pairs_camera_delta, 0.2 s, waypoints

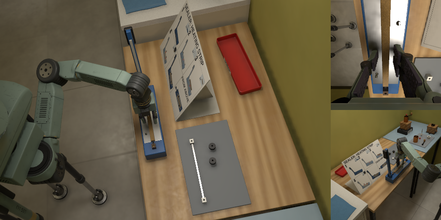R -67 34 1466, 12 50 86, 98 -20 -2, 32. Base. Camera 1351, -12 -49 -86

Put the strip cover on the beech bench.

position x=+0 y=+1 z=+1 rotation rx=+0.0 ry=+0.0 rz=+0.1
